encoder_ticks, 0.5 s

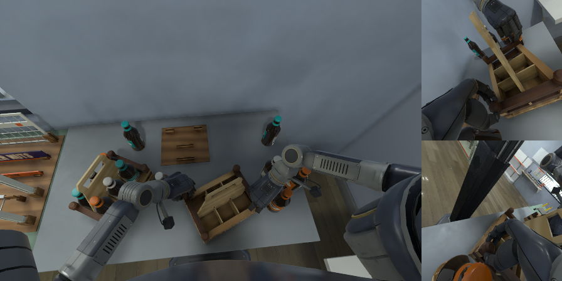R joints 71 58 -132 88 96 -58 -109, 249 -197 111, 0 0 -100, -59 81 0, 19, tips 14 28 124, 25 62 126, 6 63 125, -10 42 56, -22 41 51. L joints -59 -23 29 98 35 -47 -41, 307 66 110, 0 0 -100, -53 85 0, 19, tips 15 -28 124, 25 -63 126, 6 -62 125, -10 -43 56, -22 -42 51. Torso joints 829. Base. Head -6 60. Camera 99 -8 853, 49 -5 -87, -10 -99 0
2851,2712,548,3052,3141,1387,811,19,14,28,124,25,62,126,6,63,125,-10,42,56,-22,41,51,1381,1782,2377,3166,2448,1517,1587,19,15,-28,124,25,-63,126,6,-62,125,-10,-43,56,-22,-42,51,829,0,0,2048,1983,2732

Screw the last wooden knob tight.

2957,2712,509,3089,3139,1486,915,5,19,43,120,23,54,123,6,57,122,-10,42,56,-21,41,51,1381,1782,2377,3165,2447,1516,1587,4,18,-39,122,23,-53,122,6,-59,124,-11,-42,56,-21,-41,52,830,0,0,2048,1982,2732
